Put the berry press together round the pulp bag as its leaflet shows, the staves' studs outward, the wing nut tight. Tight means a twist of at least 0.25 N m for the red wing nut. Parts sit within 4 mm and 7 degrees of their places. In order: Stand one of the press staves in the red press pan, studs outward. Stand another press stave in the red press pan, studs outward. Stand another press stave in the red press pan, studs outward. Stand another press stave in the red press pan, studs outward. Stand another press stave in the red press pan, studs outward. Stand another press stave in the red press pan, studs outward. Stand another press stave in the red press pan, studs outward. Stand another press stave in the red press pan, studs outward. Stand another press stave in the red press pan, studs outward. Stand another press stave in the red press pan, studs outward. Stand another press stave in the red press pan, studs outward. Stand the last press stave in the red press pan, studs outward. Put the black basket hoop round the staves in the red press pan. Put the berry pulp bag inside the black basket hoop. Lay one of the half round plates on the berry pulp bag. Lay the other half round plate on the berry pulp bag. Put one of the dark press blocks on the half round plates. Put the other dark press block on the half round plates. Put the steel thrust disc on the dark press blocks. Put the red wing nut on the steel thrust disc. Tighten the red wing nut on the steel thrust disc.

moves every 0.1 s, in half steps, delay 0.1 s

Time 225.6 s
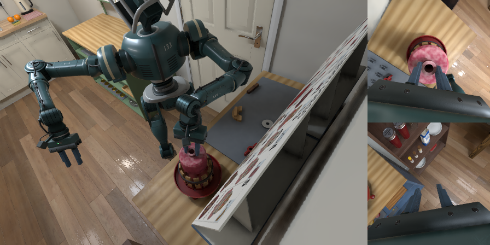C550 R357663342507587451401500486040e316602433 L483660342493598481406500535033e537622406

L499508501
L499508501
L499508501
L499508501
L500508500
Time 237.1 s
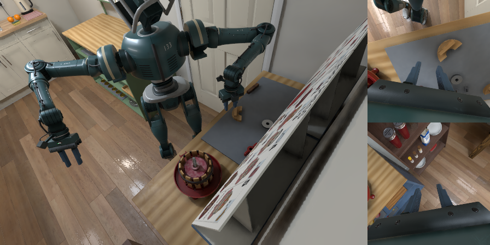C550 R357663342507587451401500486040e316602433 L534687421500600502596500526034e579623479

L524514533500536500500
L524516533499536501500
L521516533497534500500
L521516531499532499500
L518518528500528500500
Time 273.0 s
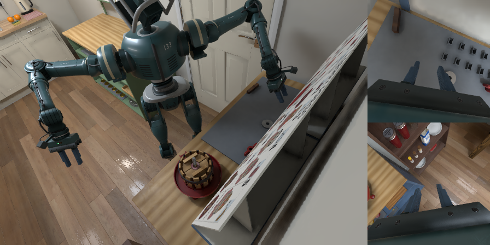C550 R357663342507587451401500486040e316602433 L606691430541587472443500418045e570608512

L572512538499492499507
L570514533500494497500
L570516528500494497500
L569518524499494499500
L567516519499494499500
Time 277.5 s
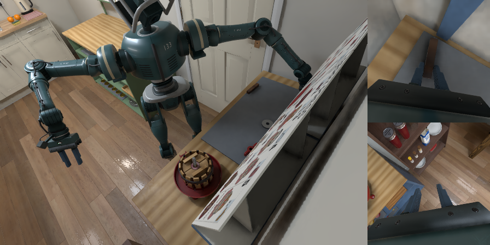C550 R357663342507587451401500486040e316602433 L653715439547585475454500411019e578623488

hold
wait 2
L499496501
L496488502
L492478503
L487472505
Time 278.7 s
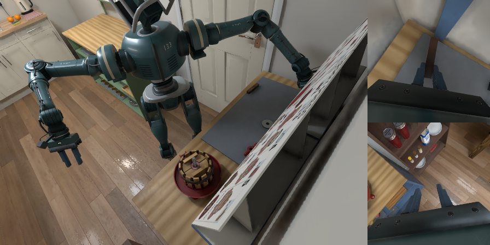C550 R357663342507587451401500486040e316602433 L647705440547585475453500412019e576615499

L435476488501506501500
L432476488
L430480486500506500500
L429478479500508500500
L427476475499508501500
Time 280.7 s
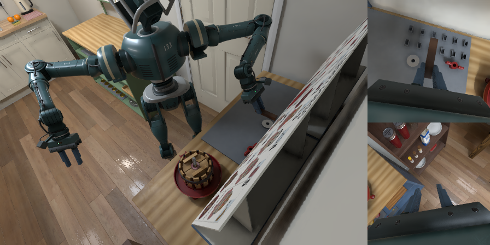C550 R357663342507587451401500486040e316602433 L561679400538585463430500429019e579622481

L415474444500510500500
L414478446500510500500
L414476446500510500500
L414474446500510500500
L415474447500508500500e469504396
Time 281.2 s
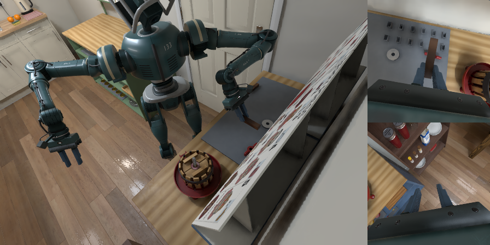C550 R357663342507587451401500486040e316602433 L539673386535585460424500435019e576626454

L416476449499508501500e460498402
L417480451500508500500
L419482451500508500500
L421484450500508500500
L424486450499506501500
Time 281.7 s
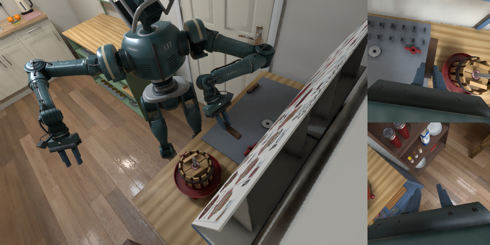C550 R357663342507587451401500486040e316602433 L517667372532585458420501440019e564627429

L428490451499506501500e444494434
L431492454
L435492458500504500500
L435492461500504500500
L437494459
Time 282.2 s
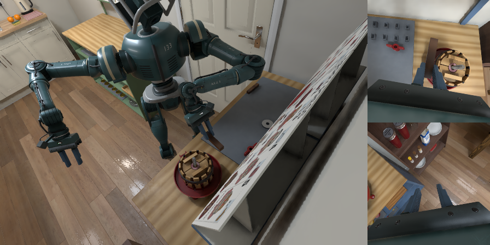C550 R357663342507587451401500486040e316603433 L498665360530585457417500444019e548626414

L438494458497504500500
L438496458e442490465
L439496459500504500500
L439498459500504500500
L447502463500504500500
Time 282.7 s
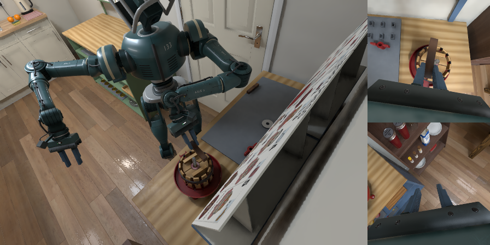C550 R357663342507587451401500486040e316602433 L482664349529585456416501446019e532624404

L454504467
L470516480499502501500
L487530490
L503538500
L506536505
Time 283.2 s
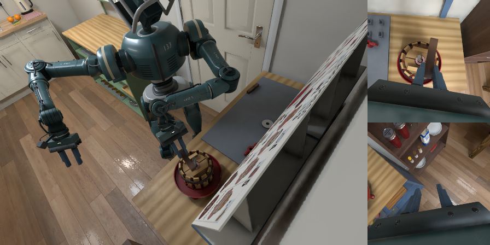C550 R357663342507587451401500486040e316602433 L474668343528585455415500447019e526627402

L506534505
L504532504
L503524503e503506503
L501516501
L501508501
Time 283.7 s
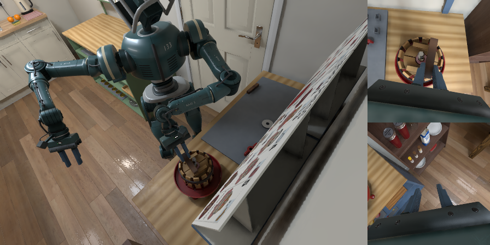C550 R357663342507587451401500486040e316602433 L475676344528585455415500447019e527630403

hold
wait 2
L500500500
L500504500
L501508499
L501510499
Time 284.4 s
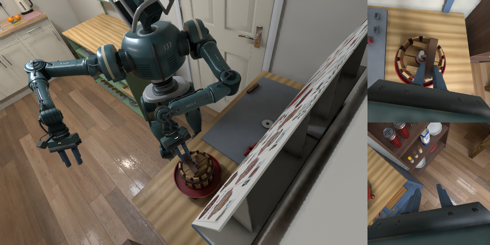C550 R357663342507587451401500486040e316602433 L475677345528585455415500448019e527631403

L500508500
L501506501
L500506500
L500506500
L500506500
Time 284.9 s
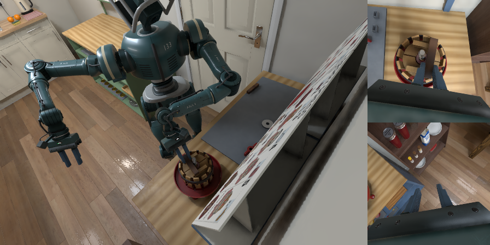C550 R357663342507587451401500486040e316602433 L475679344528585455415500447019e527632404

L500506500
hold
L500504500
L500506500
L500500500
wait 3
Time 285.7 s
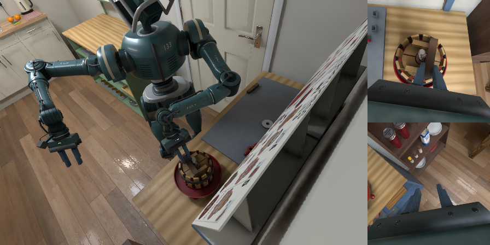C550 R357663342507587451401500486040e316602433 L475680344528585455415500447019e527632404

hold
hold
L500500500500500500514
L500500500500500500508
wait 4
L499494501
L497488503
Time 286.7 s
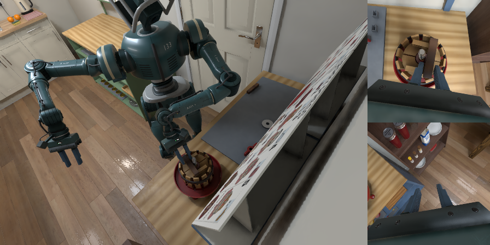C550 R357663342507587451401500486040e316602433 L475680344528585455415500448027e527632404

L497482503
L496476504
L496472504
L496472507
L495468509
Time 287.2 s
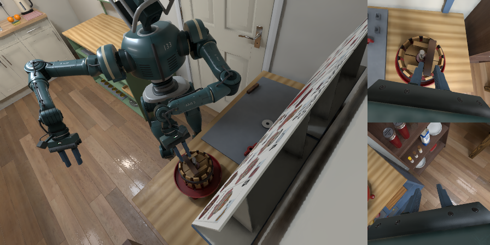C550 R357663342507587451401500486040e316602433 L474674346528585455415500447027e527630403

L496464513500498500504
L513472521503494500500
L532486530504488501500
L552500535504482504500e543494516
L562512539506480505500e554482521
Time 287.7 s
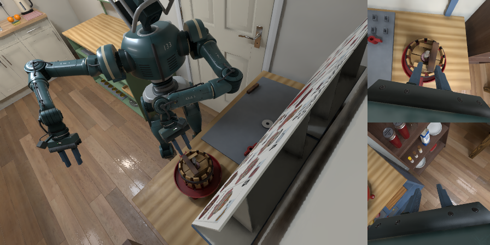C550 R357663342507587451401500486040e316602433 L478668351529586458418500443031e532628405

L569514543507478504500e559480525
L569514546507476504504e556478528
L572516546506474505500e559488534
L575516546506476505500e559496539
L575516549506476505500e561490544
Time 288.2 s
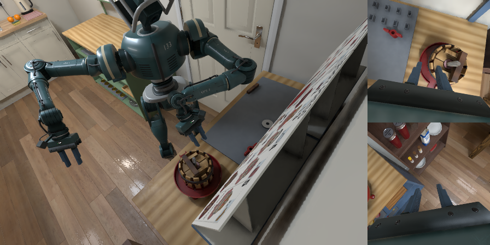C550 R357663342507587451401500486040e316602433 L496672363533589469432499427035e548624413

L571514550506474505500e556486545
L568516556506472505500e552496549
L568516559506472508500e555506558
L568518562506472508500e556508564
L571518564506472508504
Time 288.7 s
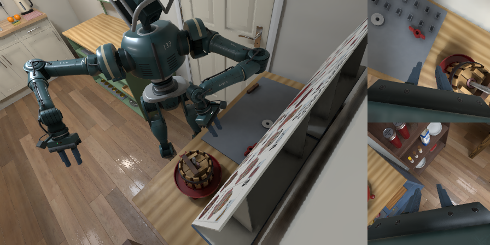C550 R357664342507587451401500486040e316603433 L515676377533592481451500413035e563623428

L570512566503470508500
L568516570505468510500
L567518572505470510500
L564518572503470508500
L563516573503470508500
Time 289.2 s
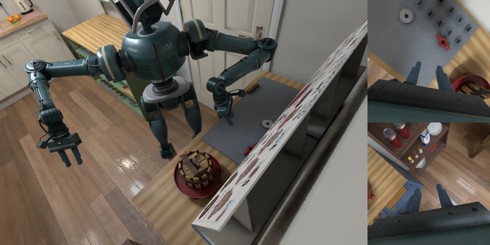C550 R357663342507587451401500486040e316603433 L533680395528596493477500403039e575625451

L560514570502470510500e525484598
L563516568502470510500
L566518567502468510500
L567518572500468511500
L566516573499470510505
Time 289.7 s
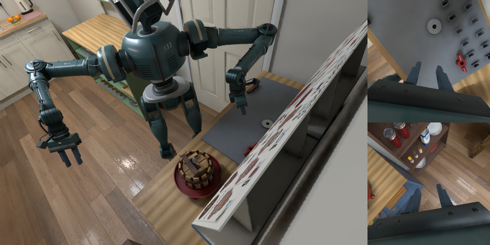C550 R357663342507587451401500486040e316603433 L550684413521598501505500400039e580621478

L564516572499470510500
L563516568499470510500
L559516569497472509497
L554518573497472509500
L546518574497474509500
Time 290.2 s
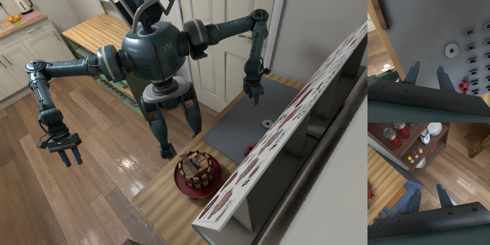C550 R357663342507587451401500486040e316603433 L566689432511599503531500405044e574614504

L537520571497476506500
L527520570497480506500
L520520569497482506500
L510518568499484504500
L503518566499486504500
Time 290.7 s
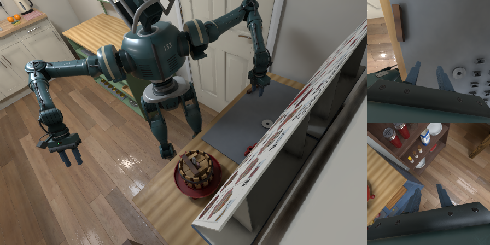C550 R357663342507587451401500486040e316603433 L574694451504600502549500413041e566607519

L499516565497488503504e463484545
L498516564499488501500e463488542
L496518562499488501500e464486538
L496520562500490503497e466486534
L497518558497490503500
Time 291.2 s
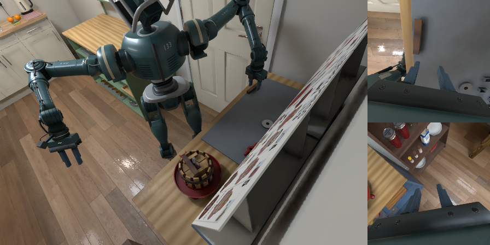C550 R357663342507587451401500486040e316602433 L574698468502600501559500419045e556603530

L496520554497490503500
L495524540499492501500
L498530526
L499532513
L500528503
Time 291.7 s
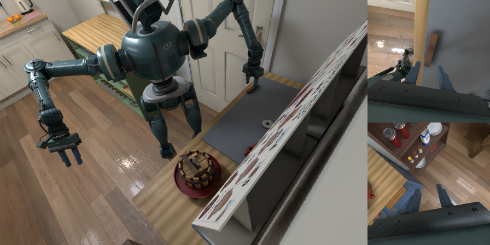C550 R357663342507587451401500486040e316602433 L573705478500600499564499423042e553602533

L500522500
L500516500
L500508500
hold
hold
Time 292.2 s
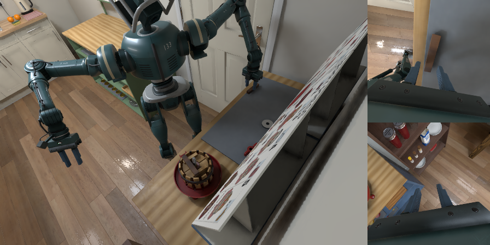C550 R357663342507587451401500486040e316602433 L573709479500600500564500423042e555603531

L500500500
L500504500
L501508499
L500510497
L499510499
L500512500
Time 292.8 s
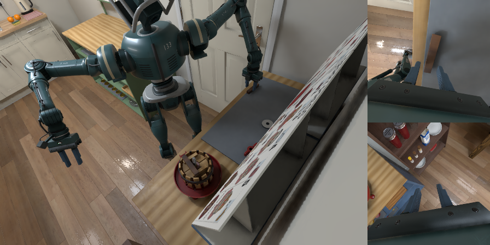C550 R357663342507587451401500486040e316602433 L573711478500600500564500423042e556604530

L500512500
L500512500
L500512500e504510498
L500512500e504510498
L500510500e504506496
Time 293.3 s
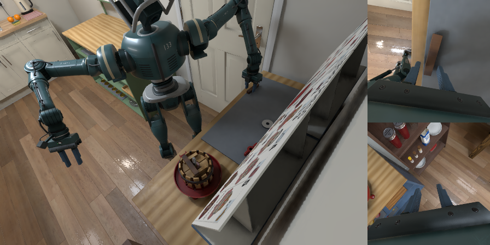C550 R357663342507587451401500486040e316601433 L573714478500600500564500423042e558606529

L500508500e504504496
L500504500e501504499
L500504500
L501504499
hold
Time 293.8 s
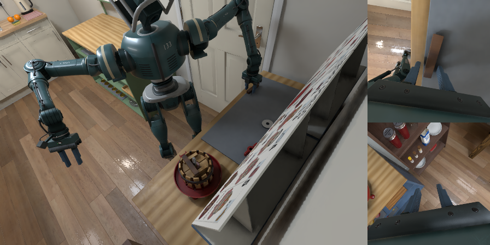C550 R357663342507587451401500486040e316602433 L573716478500600500564500423042e558607528

hold
hold
L500500500500500500460
L500500500500500500460
L499500501500500500463
hold
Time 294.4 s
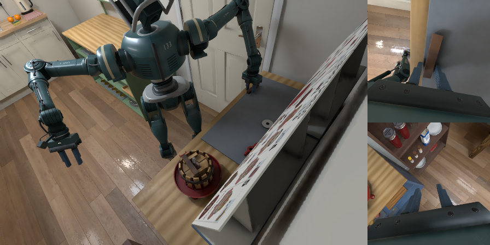C550 R357663342507587451401500486040e316602433 L573716478500600500564500423023e558607528

hold
L500500500
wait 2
L500494500
L501488499
L500480500
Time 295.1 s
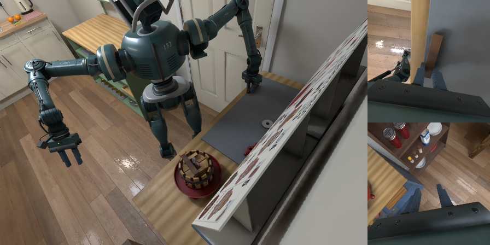C550 R357663342507587451401500486040e316602433 L573715478500600500564500423019e558606529

L499472499
L500464497
L498458490501502501500
L496458475501506501500
L496462455500512500500e505504494
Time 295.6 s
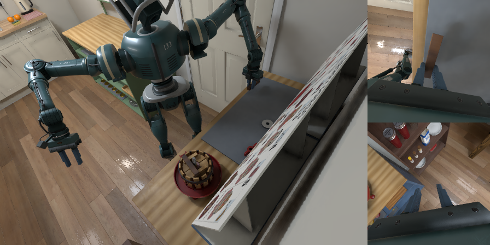C550 R357663342507587451401500486040e316602433 L573705476500600500562500422019e555603531

L495470438500516500500
L497474428500518500500
L495476424500520500500
L494478422500522500500
L492478421500522500500
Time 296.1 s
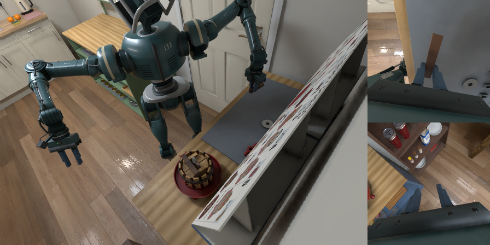C550 R357663342507587451401500486040e316602433 L571698458500600500548500412019e563606523

L494478422500522500500
L491478422500522500500
L485476423497524500500
L472474422497528500500
L462472423500530500500
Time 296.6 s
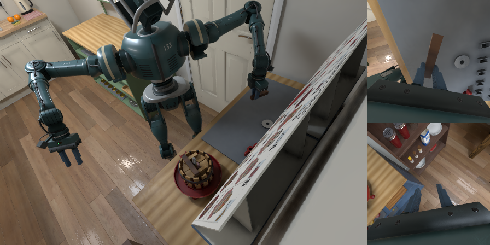C550 R357663342507587451401500486040e316602433 L567692437500600499528500404019e572612508

L453474425500532500500
L447478428500534500500
L441480431500536500500
L437480432500536500500
L435480435500534500500e513514413
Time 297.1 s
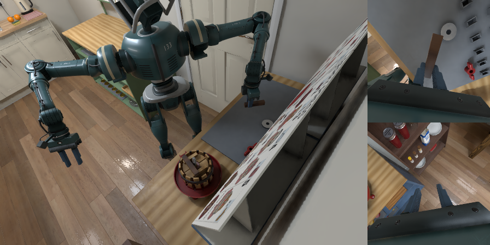C550 R357663342507587451401500486040e316602433 L553686418500600500497500400019e579619488

L435482435500536500500e509508406
L436482434500536500500
L437482435500536500500
L435482435499536501500
L433484434499536501500
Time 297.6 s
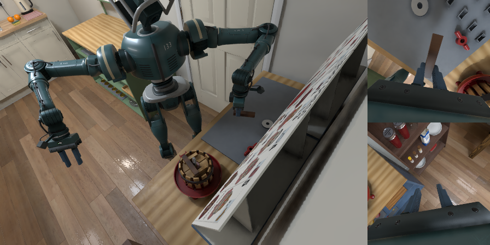C550 R357663342507587451401500486040e316602433 L536681401500600500465500406019e579621463

L432482433500536500500
L433480431500536500500
L433480431499536501500
L434478433499534501500e458492413
L437480435499534499500e457488421
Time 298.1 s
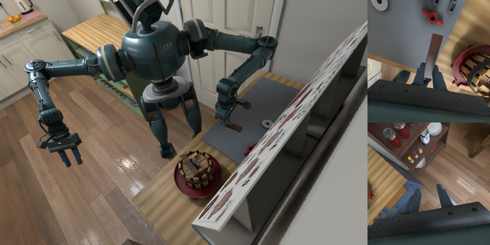C550 R357663342507587451401500486040e316601433 L518676383499600500436500423019e570622438

L440482438499532499500
L442488442500526500500
L443490444499522501500
L446498449499518501500
L450500450500514500500
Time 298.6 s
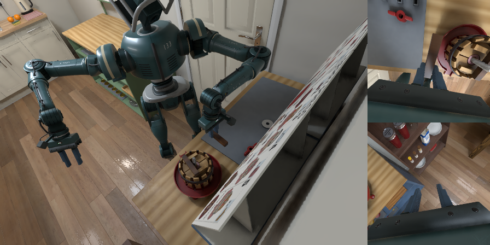C550 R357663342507587451401500486040e316601433 L504673369500600500421500439019e559621423

L455502452500510500500
L456504453497508500500
L458504457497508500500
L459504462500508500500
L464506466
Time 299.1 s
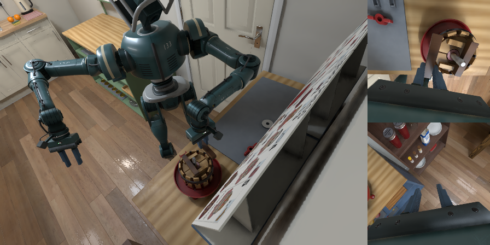C550 R357663342507587451401500486040e316601433 L491674356500600501415500447019e544621410

L470510474e465496478
L475512482497502500500
L480512486
L484510491
L488508492
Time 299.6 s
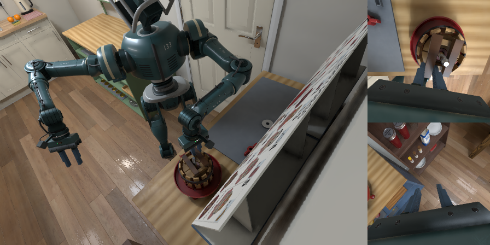C550 R357663342507587451401500486040e316602433 L485677352500600500415500448019e537622406

L494504495
hold
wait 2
L500502500
L500504500
L499508499
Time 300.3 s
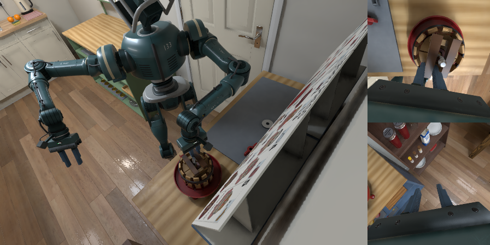C550 R357663342507587451401500486040e316602433 L484678351500600500415500448019e536622406

L499508499
L499508501
L499506501
L501506501
L500504500
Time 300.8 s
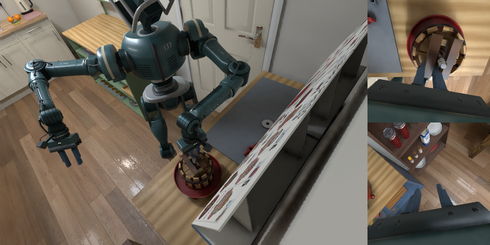C550 R357663342507587451401500486040e316602433 L484680351500600500415500448019e536623406

L500504500
L500504500
hold
L500502500
L500502500
hold
L500504500
hold
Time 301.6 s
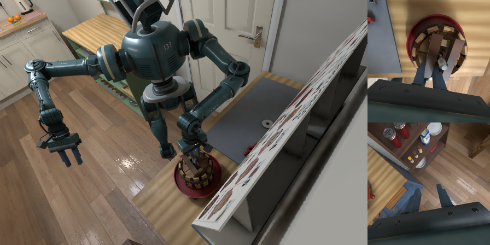C550 R357663342507587451401500486040e316602433 L484681351500600500415500448019e536624406

L500500500
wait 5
L500500500500500500515
L500500500501500499507
hold
hold
hold
